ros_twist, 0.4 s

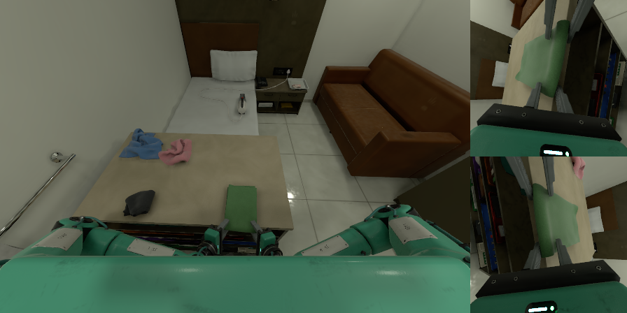R 321 -75 820, 78 34 -52, 56 -3 83, 31. L 328 38 820, 75 -41 -52, -56 2 -83, 30. Base. Head 0 50. Camera 130 0 1506, 64 0 -77, 0 -100 0

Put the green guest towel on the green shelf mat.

right_twist: {linear: {x: -0.008, y: -0.001, z: 0.003}, angular: {x: 0.00, y: 0.00, z: 0.00}}
right_gripper: {position: 0.016}
left_twist: {linear: {x: -0.006, y: 0.000, z: 0.002}, angular: {x: 0.00, y: 0.01, z: 0.00}}
left_gripper: {position: 0.018}
cmd_vel: {linear: {x: 0.000, y: 0.000}, angular: {z: 0.000}}
head: {pan: 0.00, tilt: 0.00}
